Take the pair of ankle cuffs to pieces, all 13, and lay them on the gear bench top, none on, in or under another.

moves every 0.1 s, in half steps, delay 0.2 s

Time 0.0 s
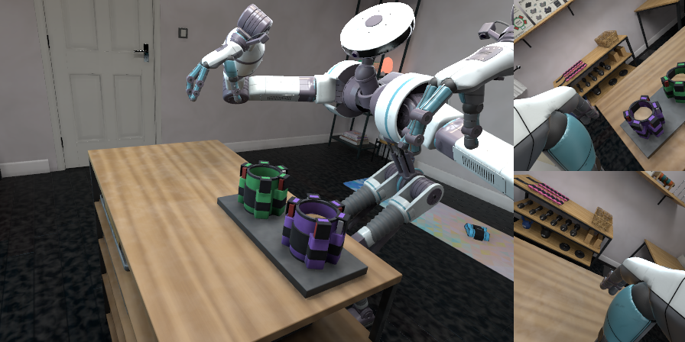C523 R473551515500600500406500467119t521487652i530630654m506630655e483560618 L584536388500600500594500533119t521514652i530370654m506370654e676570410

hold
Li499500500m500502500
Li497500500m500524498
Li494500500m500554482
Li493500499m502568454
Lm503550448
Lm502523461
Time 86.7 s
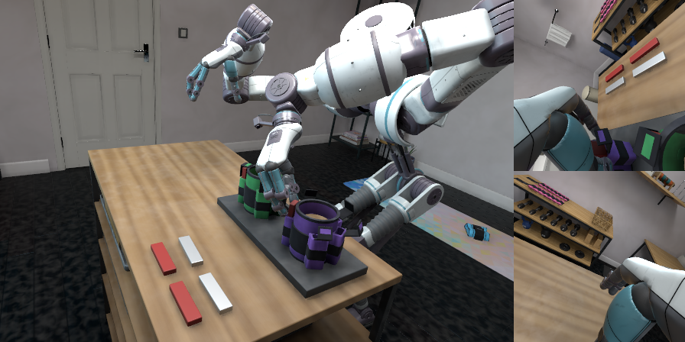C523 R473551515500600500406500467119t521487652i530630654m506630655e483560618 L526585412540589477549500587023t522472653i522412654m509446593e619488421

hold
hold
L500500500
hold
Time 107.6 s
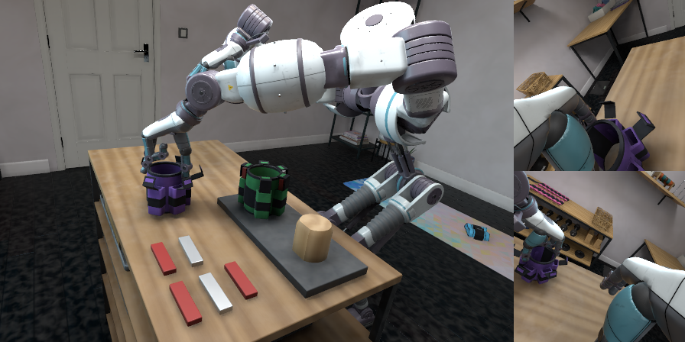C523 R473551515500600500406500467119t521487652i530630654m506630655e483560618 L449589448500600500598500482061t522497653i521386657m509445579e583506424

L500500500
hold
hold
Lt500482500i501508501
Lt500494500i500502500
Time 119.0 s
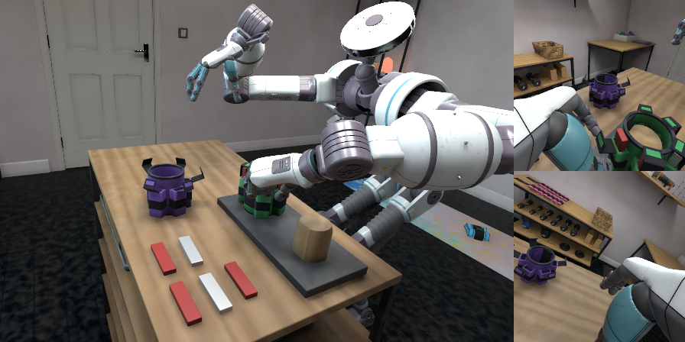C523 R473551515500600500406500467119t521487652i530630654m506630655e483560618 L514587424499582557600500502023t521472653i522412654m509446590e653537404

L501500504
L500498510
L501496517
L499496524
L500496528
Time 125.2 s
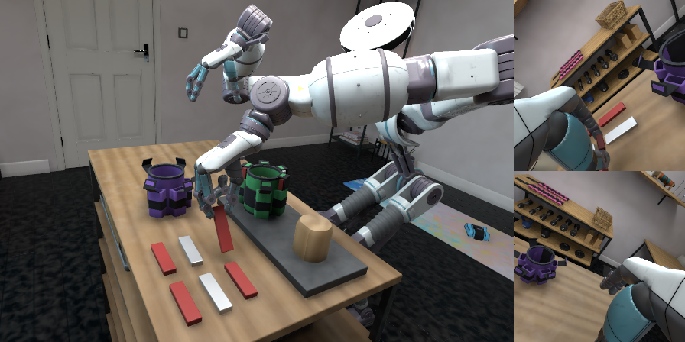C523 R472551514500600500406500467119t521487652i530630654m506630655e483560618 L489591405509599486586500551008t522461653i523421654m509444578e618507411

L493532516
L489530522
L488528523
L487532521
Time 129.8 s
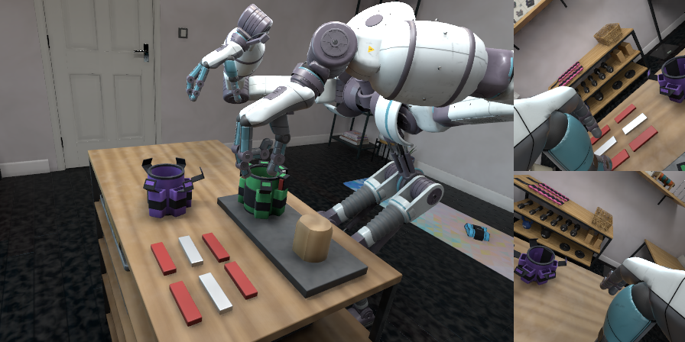C523 R473551515500600500406500467119t521487652i530630654m506630655e483560618 L511559399502600494592500540019t522469653i522414655m508446593e650516407

L582466471504504499500
L587472473
L588476475502502499500
L589480476502502499500
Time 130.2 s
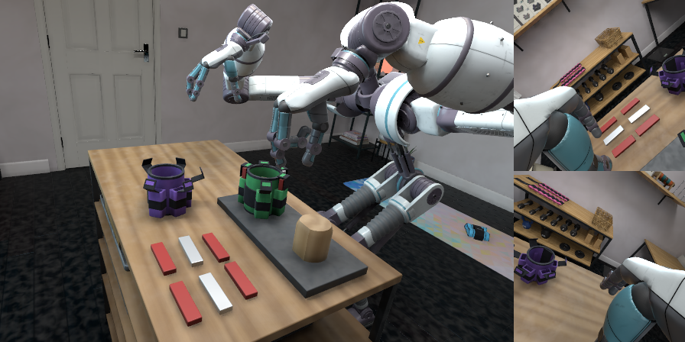C523 R473551515500600500406500467119t521487652i530630654m506630655e483560618 L528551393501600496593501538019t522469653i522414655m508446593e663529406

L590484478503502497500
L592484479503502497500
L592484479502502499500
L592484479502502499500
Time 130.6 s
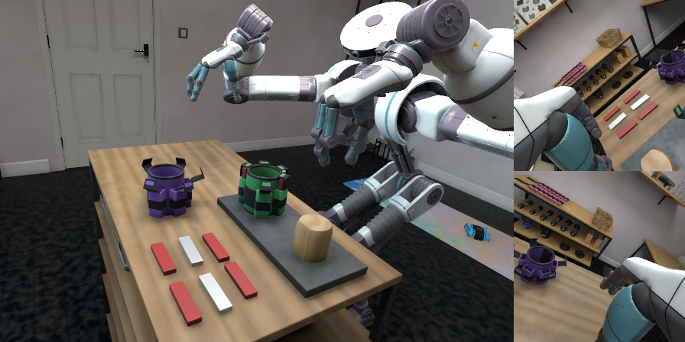C523 R473551515500600500406500467119t521487652i530630654m506630655e483560618 L546547389500600497593501536019t522469653i522414655m508446593e671548407

L592484479503502497500e516560510
L589484479
L583482478502502499500
L576486482
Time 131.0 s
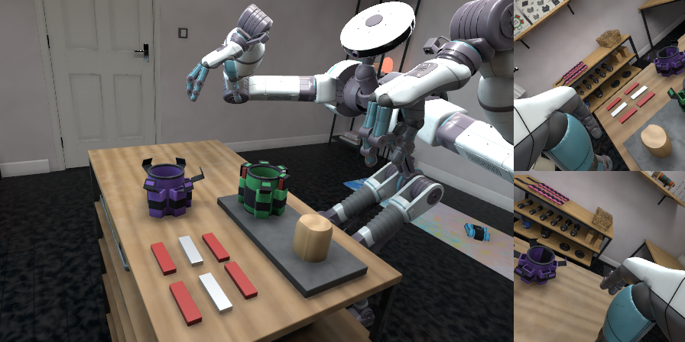C523 R473551515500600500406500467119t521487652i530630654m506630655e483559618 L565543384499600499594501534019t522469653i522414655m508446593e675564409

L560488485
L544490490502500496500
L528492493
hold
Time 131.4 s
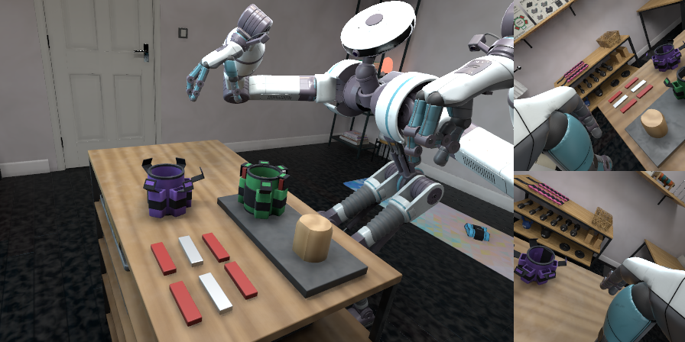C523 R473551514500600500406500467119t521487652i530630654m506630655e483560619 L579541381498600499594502534019t522469653i522414655m508446593e676571410

hold
hold
hold
Rm500499500
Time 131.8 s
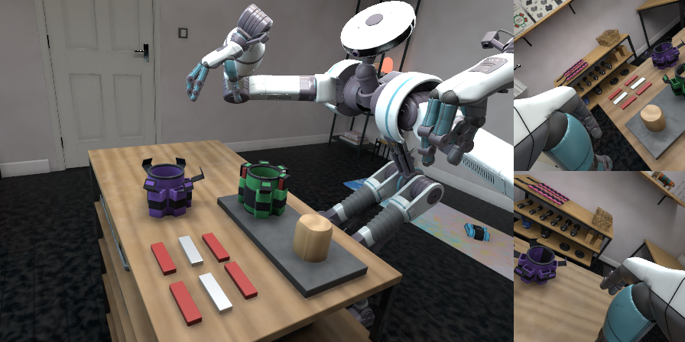C523 R473551515500600500406500467119t521487652i530630654m506630655e483560619 L582540380500600500594500533019t522469653i522414655m508446593e676571410

Ri497500500m500482500
Ri494500500m500450485
Ri493500499m502433457
Ri494500499m503445442
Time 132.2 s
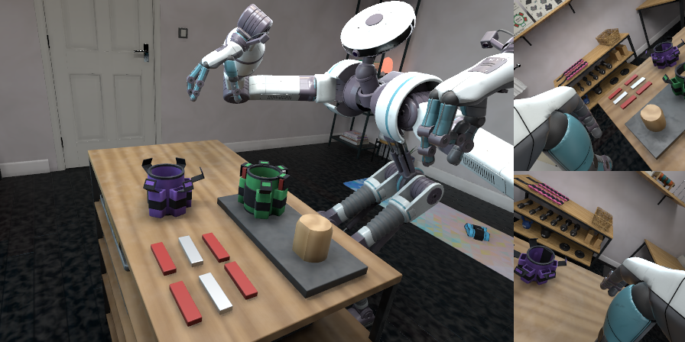C523 R473551515500600500406500467118t521486652i528629654m506620655e483560619 L582540380500600500594500534019t522469653i522414655m508446593e676571410

Rm503473454
hold
Rm500498493
hold
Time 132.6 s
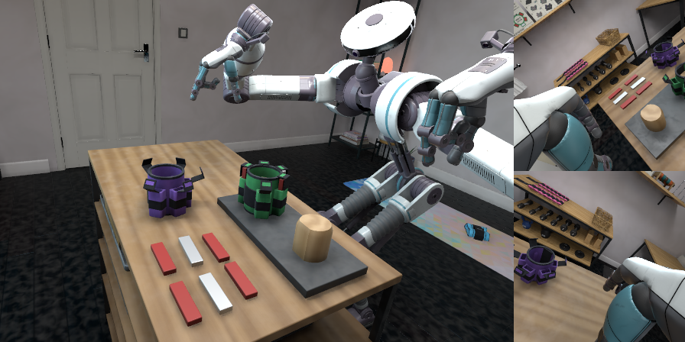C523 R473551515500600500406500467085t521486652i521629653m509555595e483560618 L582540380500600500594500534019t522469653i522414655m508446593e676571410

Rm500500499
R500502497499498498500t500502501i500491502
R505504488497494497500t500506501i500487502e497492505
R511508475493490495500t500509501i500485501e496480514
R514508463489486493500t500511501i500488500e497480515
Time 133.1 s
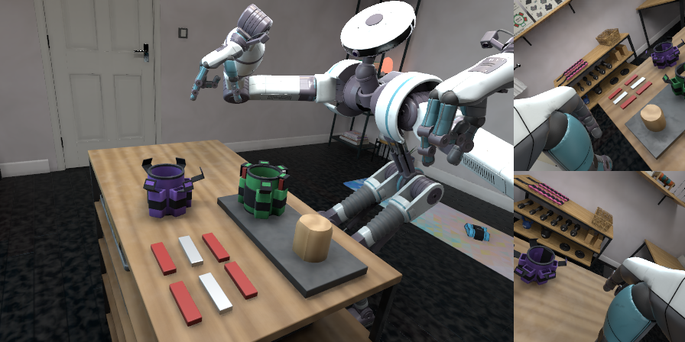C523 R473551514501600499406501466082t521487652i521625654m509554593e483559619 L582540380500600500594500534019t522469653i522414655m508446593e676571410

R516508456485482489500t500511501i500489500e499482514
R520514452484480487500i500490500e500484516
R521516449483478486500t500504498i500489500e501502507
R522516445483476486500t500506499i500489500
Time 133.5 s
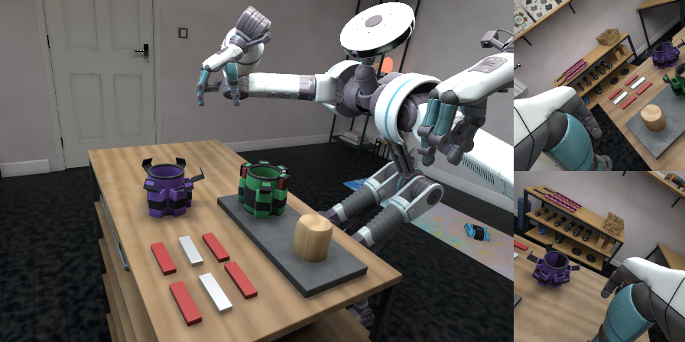C523 R476553506507600493410503456060t522500654i521608654m509554593e483555621 L582540380500600500594500534019t522469653i522414655m508446593e676571410

R521520444483476486500t500509499i501489500
R521520441480476485500t500510500i501490500
R523518443480476485500t500511500i500495500
R524518444483476486500t500511500i500496500e507542476
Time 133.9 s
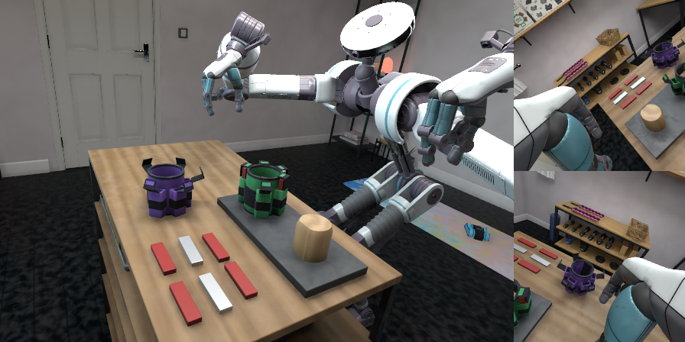C523 R481557494518597484420506441046t522508653i522595654m509554593e483562618 L582540380500600500594500534019t522469653i522414655m508446593e676571410

R521518444483476486500t500512500
R521520444483478486500t500506500i500501500
R520522445483478486500t500506500i501492499m500500499
R521524444484480487500t500499500i500499500m500500501
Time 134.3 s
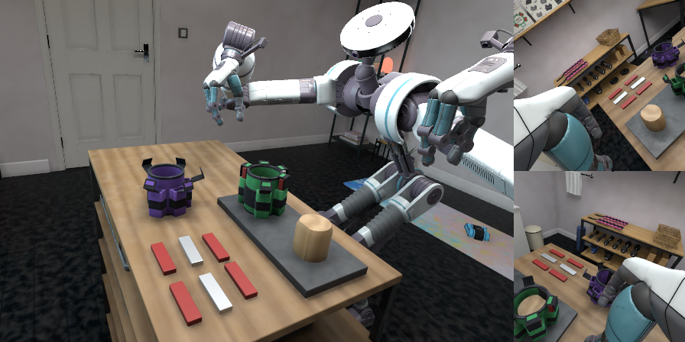C523 R487560482532592478432506427030t522521653i522590654m509554593e485570612 L582540380500600500594500534019t522469653i522414655m508446593e676571410

R524524444485482489500t500502500m500500501
R526526443487484490500t500504500i500498500m499500500
R524530444488486492500t501514498i502488498m500500496
R522534448491490492500t500501500i500501500m500500499
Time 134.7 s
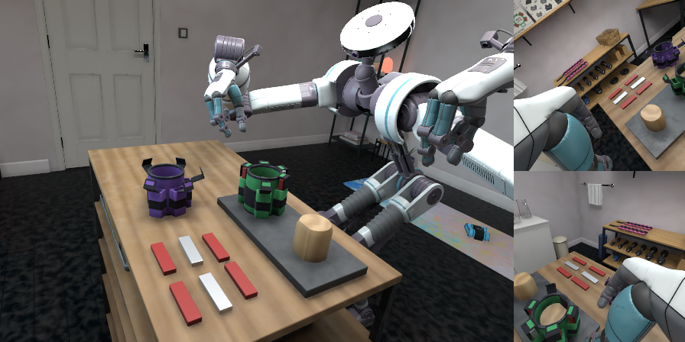C523 R492565470543587474444503418027t522523653i522588654m509554593e488579603 L582540380500600500594500534019t522469653i522414655m508446593e676571410

R519534456493492495500t500499501i499505501m500500501e512526474
R515532467495494497500t499495501
R511532478496496498500
R507532486
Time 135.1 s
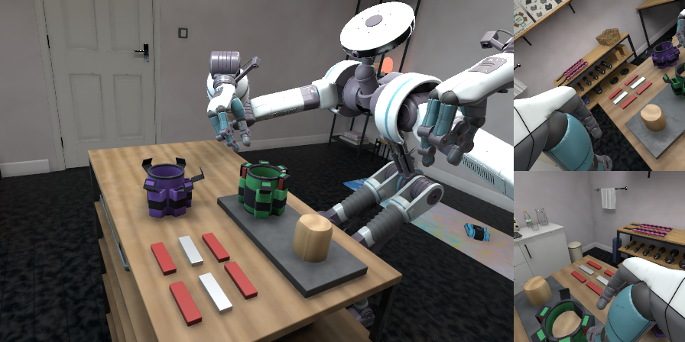C523 R496572460549583473450501413023t522527653i523588655m508554592e491584597 L582540380500600500594500534019t522469653i522414655m508446593e676571410

R505532493499500498500
R505528496
R504524499
R503518500
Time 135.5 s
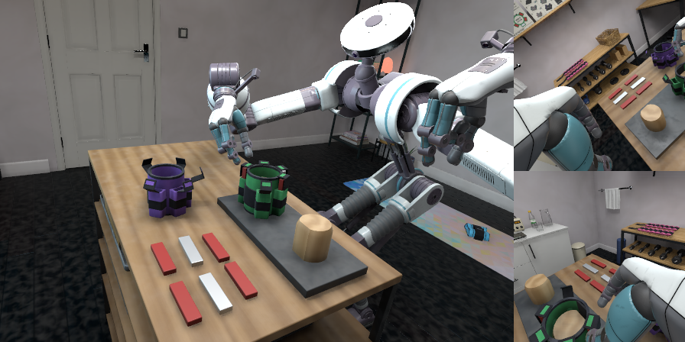C523 R498577457550582473451500413024t521527653i522589655m508554593e492588596 L582540380500600500594500534019t522469653i522414655m508446593e676571410

R503514500
hold
hold
hold
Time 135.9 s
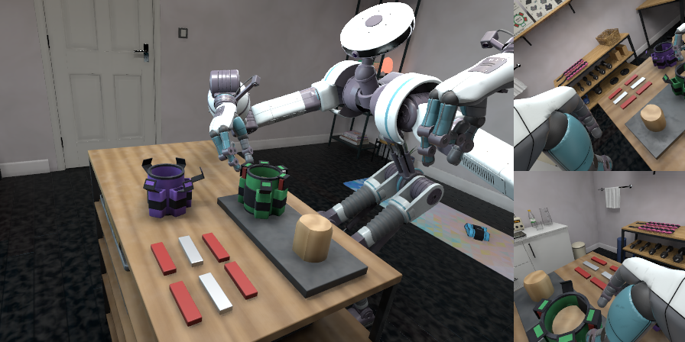C523 R498581457550582472451500413024t521527653i522589655m508554593e493591597 L582540380500600500594500534019t522469653i522414655m508446593e676571410

Rt500503500i500497500
Rt500506500i500494500
hold
Rt500505500i501494500
Rt500504500i501494500
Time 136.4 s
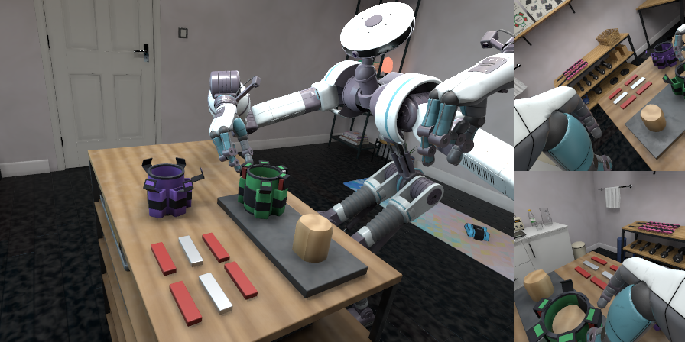C523 R498582457550582472451500413019t521530653i522586655m508554593e493591597 L582540380500600500594500534019t522469653i522414655m508446593e676571410

Rt500504500i501494500
Rt500504500i500497500
Rt500499500
Rt500503499i501494498m500500499
Rt500506498i501491497m500500496
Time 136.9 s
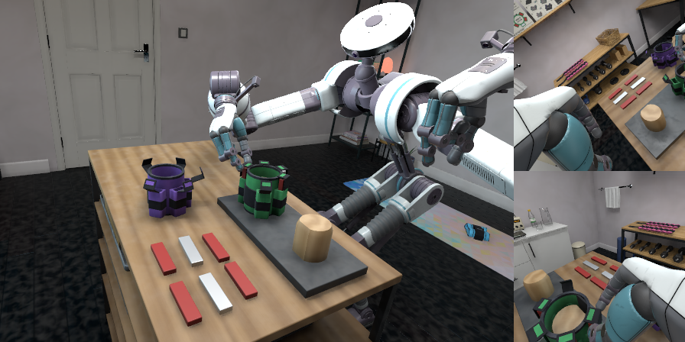C523 R498582457550582472451500413012t522535654i523581656m508554593e493591597 L582540380500600500594500534019t522469654i522414655m508446593e676571410

Rt501509498i502489497
Rm500500496
Ri501491498m500500496
Rm500500496
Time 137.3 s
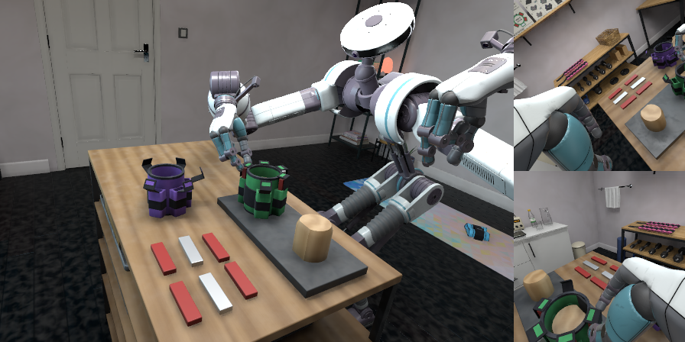C523 R498582457550582472451500413011t522535653i524579655m508554589e493591597 L582540380500600500594500534019t522469653i522414655m508446593e676571410

Rm500500496
R498500501m500500496
R497500503
R494502502m500500496
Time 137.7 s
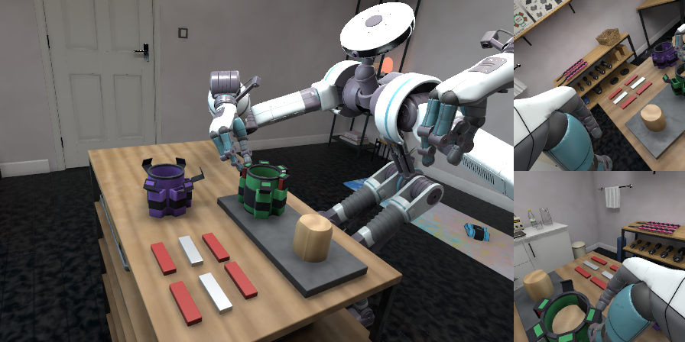C523 R498582457550582472451500413011t522535653i523579655m508555584e493591597 L582540380500600500594500534019t522469653i522414655m508446593e676571410

R489502506
R486504509m500501497
R484508508
R484512508
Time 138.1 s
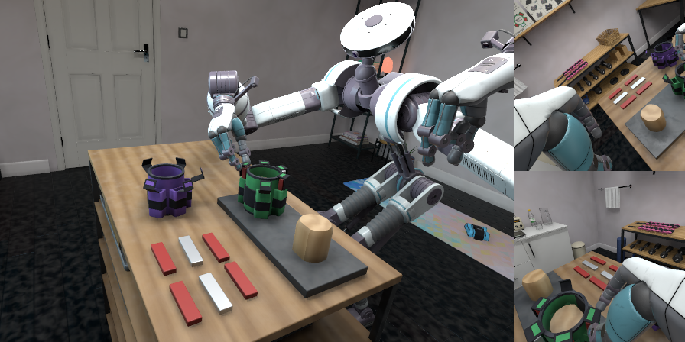C523 R496582458550582472451500413011t522535653i523579655m508555580e493591598 L582540380500600500594500534019t522469653i522414655m508446593e676571410

R485514507
R487518506
R491518505
R494518502
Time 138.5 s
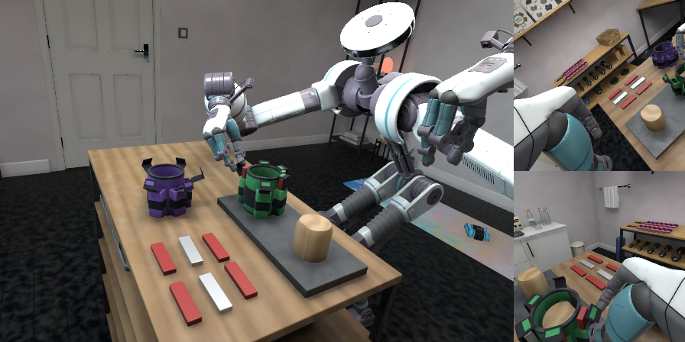C523 R493584460550582472451500413011t522535653i523579655m508556579e493592600 L582540380500600500594500534019t522469654i522414655m508446593e676571410

R498514501
R500510500
hold
hold
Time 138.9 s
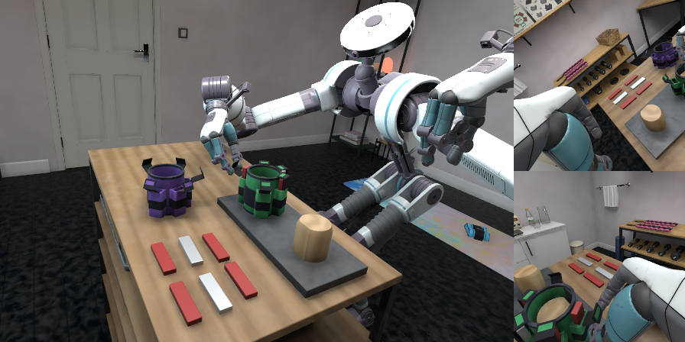C523 R492587460550582472451500413011t521535653i523579655m508556579e493594601 L582540380500600500594500534019t522469653i522414655m508446593e676571410

Rt501508498i501492498m500500499
Rt500504499i500496499
Rt500499500i500501500m500500501
Rm500500501
R502502499i500501500
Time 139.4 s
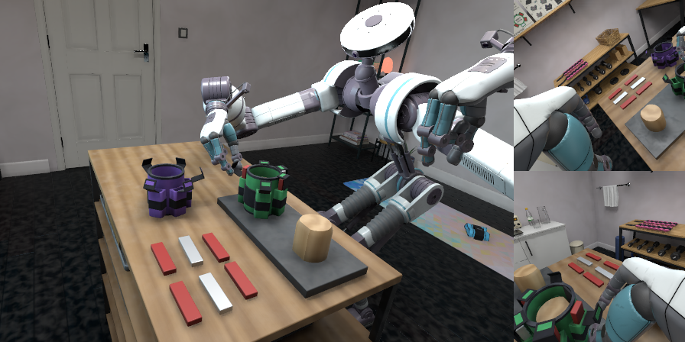C523 R492587460550582472451500413012t521535653i523579655m509556578e493594601 L582540380500600500594500534019t522469653i522414655m508446593e676571410

Rt501499500
Rt501498500i500502500
Rt501494500i499507500m500500502
Rt500494500i499508500m500498505
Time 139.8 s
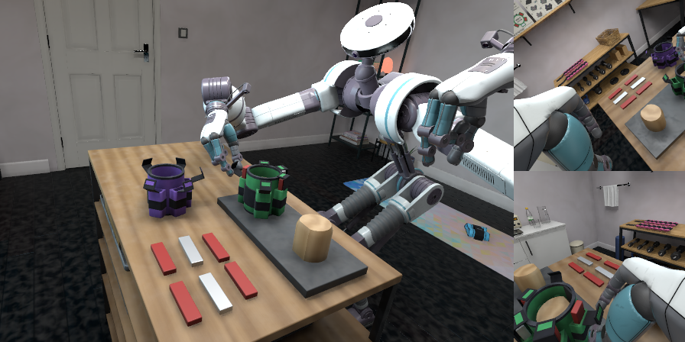C523 R492587460550582472451500413014t521533653i523581655m509556580e493594601 L582540380500600500594500534019t522469653i522414655m508446593e676571410

Rt500496500i499505500m500498509
Rt500499500m500499509
Rm500501508
Rm500501504
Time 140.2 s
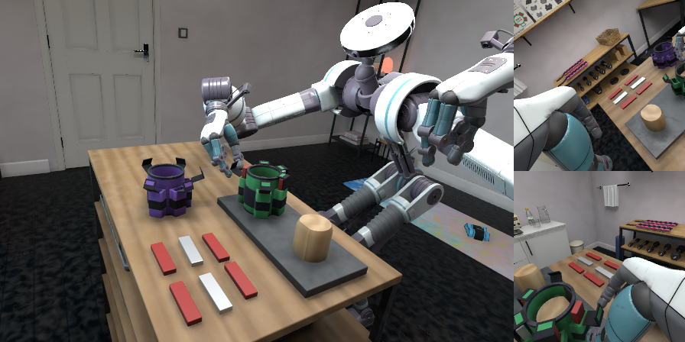C523 R492588460550582472451500413022t521528653i522588655m509553586e493594601 L582540380500600500594500534019t522469653i522414655m508446593e676571410

Rm500501503
hold
R505498496m500500501
R511498494
R518496490
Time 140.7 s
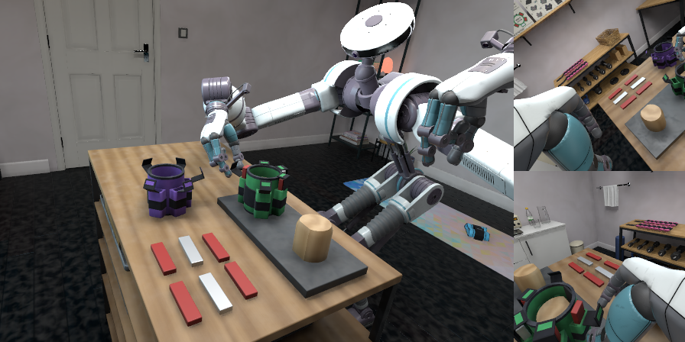C523 R492587460550582472451500413023t521528653i522588655m509555593e493594600 L582540380500600500594500534019t522469653i522414655m508446593e676571410

R522496489
R525494487e499494493
R525496487
R521494488
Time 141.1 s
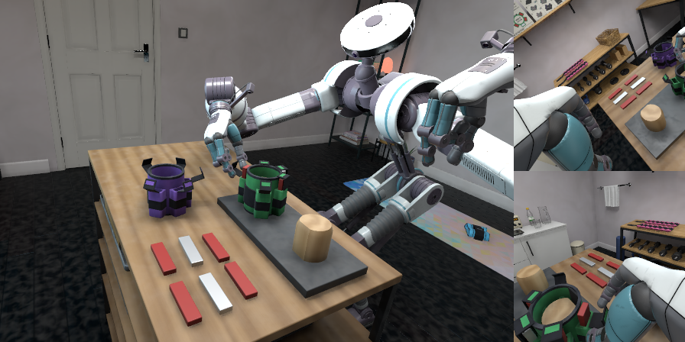C523 R496587458550582472451500413022t521528653i522588655m509554593e493593599 L582540380500600500594500534019t522469653i522414655m508446593e676571410

R518496490
R512500493m500500501
R507502496
hold
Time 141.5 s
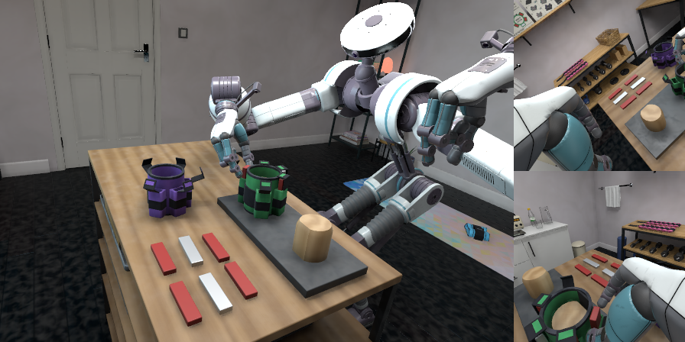C523 R500586456550582472451500413022t521528653i522588655m509554592e494593597 L582540380500600500594500534019t522469654i522414655m508446593e676571410

hold
R497500503i500499500
R496500501t500504500i501495500
R496500501t500505500i501494500
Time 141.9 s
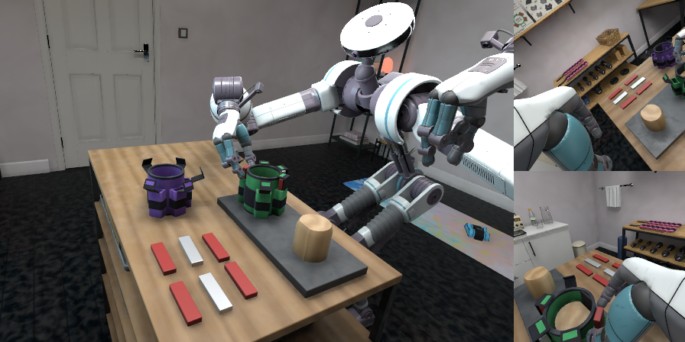C523 R501586456550582472451500413022t521528653i522588655m509554593e494593597 L582540380500600500594500534019t522469653i522414655m508446593e676571410

Ri501494500
Rt500504500i501494500
Rt500504500i500495500
Rt500504500i500495500
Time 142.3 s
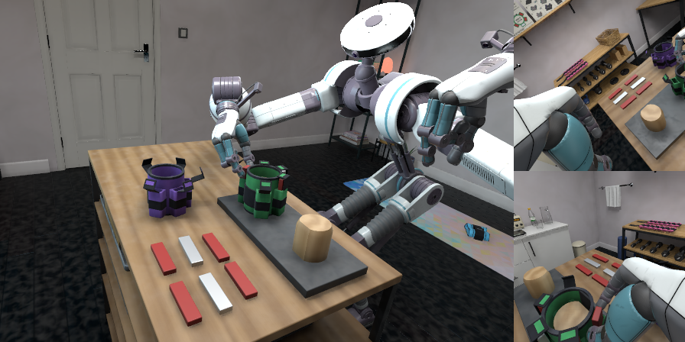C523 R500586456550582472451500413015t522533653i523582655m509554593e494593597 L582540380500600500594500534019t522469653i522414655m508446593e676571410

Rt500504500i500499500
Rt500504499i501494498m500500499
Rt501512497i502486496m500500496
Rt502520493i504478492
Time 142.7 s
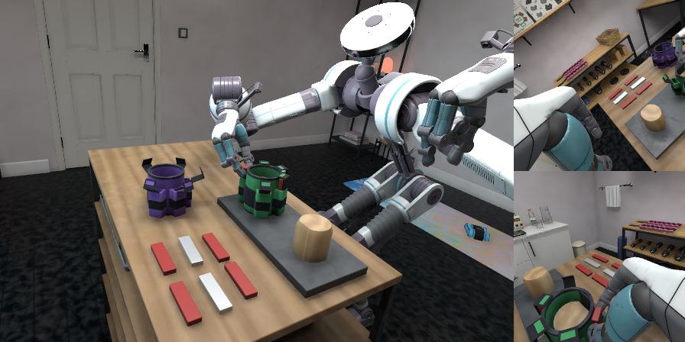C523 R500586456550582472451500413011t522535653i523579655m509554593e494593597 L582540380500600500594500534019t522469653i522414655m508446593e676571410

Rt502522493i504477492m500500496
Rt502523493i504477492m500500496
Rm500500496
Rm500500496
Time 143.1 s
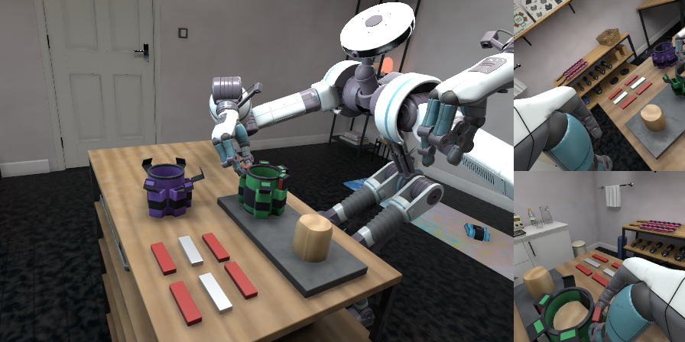C523 R500586456550582472451500413008t521537653i524577655m509554589e494593597 L582540380500600500594500534019t522469653i522414655m508446593e676571410

Rm500500496
hold
R500494500t503522493m500500496
R500488500
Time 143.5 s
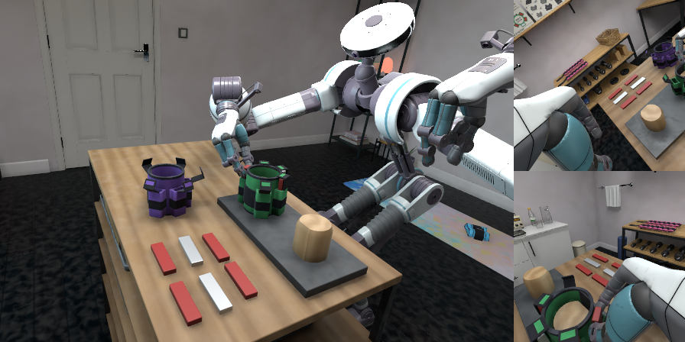C523 R500586456550582472451501413008t521537653i525577655m509555583e494593597 L582540380500600500594500534019t522469653i522414655m508446593e676571410

R500474500
R500462500m500501498
R501446502
R501438502
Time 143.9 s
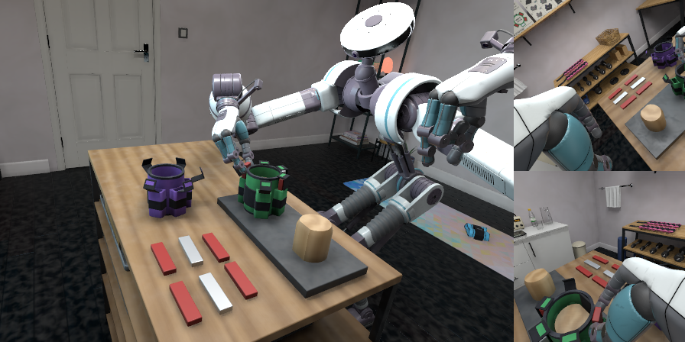C523 R500581456550582472451500413008t521537653i525577655m509555580e493590596 L582540380500600500594500534019t522469653i522414655m508446593e676571410

R500430500
R497430500e489454486
R497430500
R493436504501500502500
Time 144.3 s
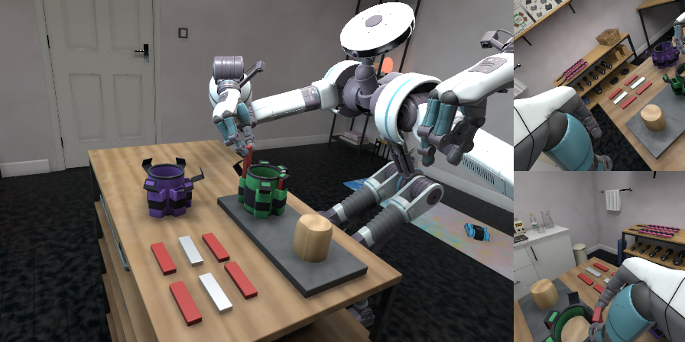C523 R500568456550582472451500413009t521537653i525577655m509556579e491582593 L582540380500600500594500534019t522469654i522414655m508446593e676571410

R479450512504504505500
R461464525506506508500
R441480538510510512500
R427488547514512514500t505522493
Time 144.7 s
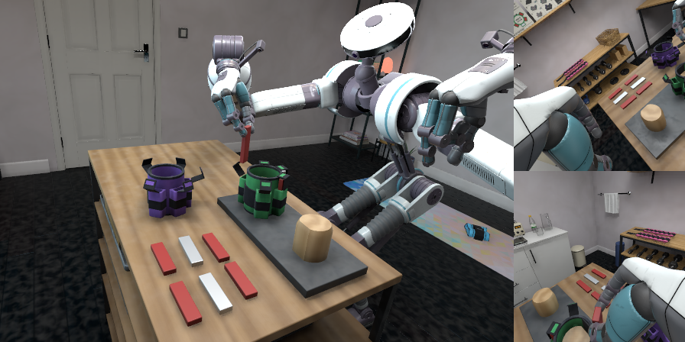C523 R496557458547584474449501414009t521537653i525577655m509556579e489574593 L582540380500600500594500534019t522469653i522414655m508446593e676571410

R421494552514514514500e483456540
R419494553514514514500
R421496555514512517500
R421498552514512517500
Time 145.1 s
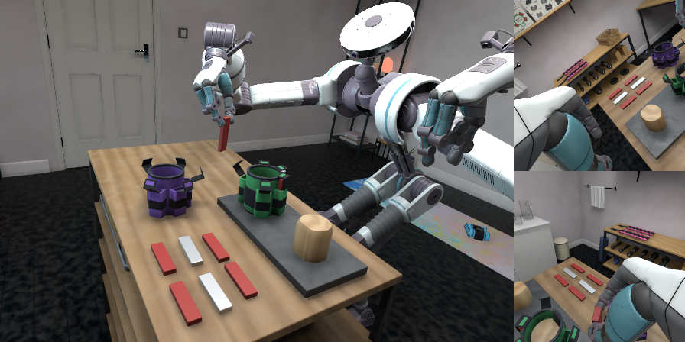C523 R479556469536591478441504419009t522537653i525577655m509556579e486566601 L582540380500600500594500534019t522469653i522414655m508446593e675571410

R421500552516514516500
R421498552517514517500
R421498552517512517500
R423498551516512516500e494464528
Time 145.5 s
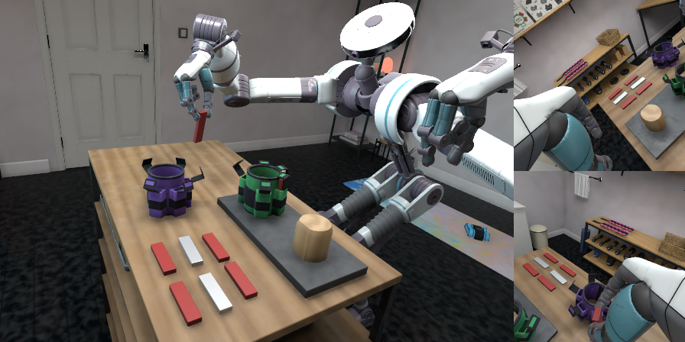C523 R462556480524596485433505426009t522537653i525577655m509556579e484559607 L582540380500600500594500534019t522469653i522414655m508446593e676571410

R424500549516514516500
R423498548514514517500
R424506547514512517500
R423514548514512514500
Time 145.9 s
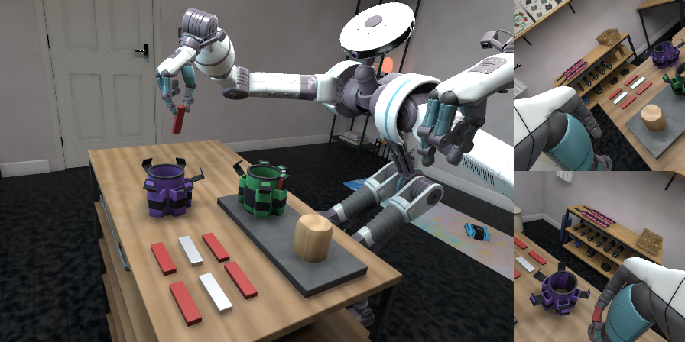C523 R445556491512599494426505433009t522537653i525577655m509556579e483553612 L582540380500600500594500534019t522469653i522414655m508446593e675571410

R427532547513510513500
R432546543510510512500e499506527
R436556542509508511500
R436556542509508511500
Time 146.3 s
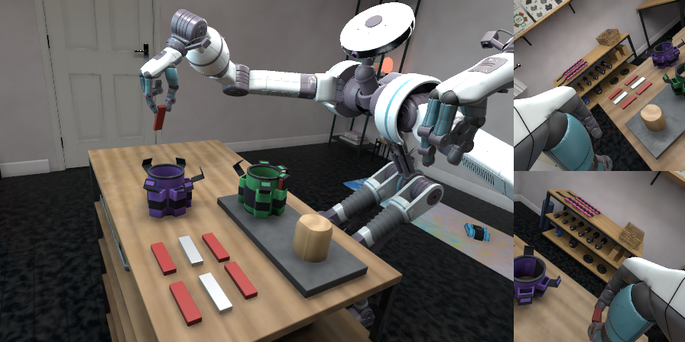C523 R432561500504600502422504438009t522537653i525577655m509556579e483552615 L582540380500600500594500534019t522469653i522414655m508446593e675571410

R436556542509508511500
R436554539509508511500
R438554541508508509500
R441558538508508509500e501514517
